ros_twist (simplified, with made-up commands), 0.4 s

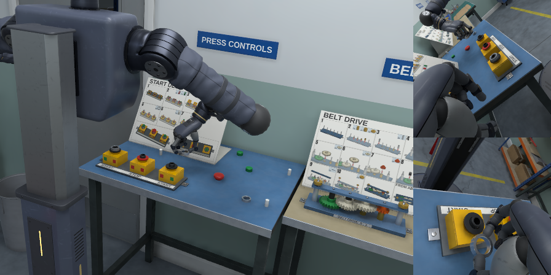R 364 -181 96, 0 0 -100, -76 66 0, 16, tips 16 25 107, 17 67 108, 7 45 63, -10 43 56, -22 42 51. L 398 359 171, -5 -25 -97, 16 95 -26, 19, tips 15 -23 125, 15 -70 125, 6 -43 74, -10 -41 66, -22 -39 59. Camera -843 -676 700, 88 30 -38, 36 -93 8

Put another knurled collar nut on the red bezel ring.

right_twist: {linear: {x: -0.018, y: 0.076, z: -0.002}, angular: {x: -0.01, y: -0.01, z: 0.71}}
right_gripper: {position: 0.001}
right_thumb: {thumb_x: 0.000, thumb_y: 0.000, thumb_z: 0.000}
right_index: {index_x: 0.000, index_y: 0.000, index_z: 0.000}
right_middle: {middle_x: 0.000, middle_y: 0.000, middle_z: 0.000}
right_ring: {ring_x: 0.000, ring_y: 0.000, ring_z: 0.000}
right_little: {little_x: 0.000, little_y: 0.000, little_z: 0.000}
left_twist: {linear: {x: 0.000, y: 0.000, z: 0.000}, angular: {x: 0.00, y: 0.00, z: 0.00}}
left_gripper: {position: 0.019}
left_thumb: {thumb_x: 0.000, thumb_y: 0.000, thumb_z: 0.000}
left_index: {index_x: 0.000, index_y: 0.000, index_z: 0.000}
left_middle: {middle_x: 0.000, middle_y: 0.000, middle_z: 0.000}
left_ring: {ring_x: 0.000, ring_y: 0.000, ring_z: 0.000}
left_little: {little_x: 0.000, little_y: 0.000, little_z: 0.000}
